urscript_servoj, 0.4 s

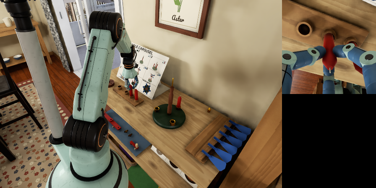R joints -36 32 97 -5 46 140, 417 306 98, 0 0 -100, -18 -98 0, 14, tips 0 -14 145, 13 7 146, -14 8 146. Torso joints 298. Base. Camera -120 -402 735, 52 59 -62, 74 -68 -2
servoj([-0.6256, 0.5539, 1.6958, -0.0926, 0.8006, 2.4360])
rq_move(230)
set_thumb([0.000, -0.014, 0.145])
set_index([0.013, 0.007, 0.146])
set_middle([-0.014, 0.008, 0.146])
set_torso([0.298])
set_base([0.000, 0.000, 0.0000])

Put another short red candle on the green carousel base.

servoj([-0.6292, 0.4640, 1.7429, -0.0841, 0.8414, 2.4906])
rq_move(226)
set_thumb([0.000, 0.010, 0.129])
set_index([-0.017, -0.010, 0.120])
set_middle([0.016, -0.009, 0.122])
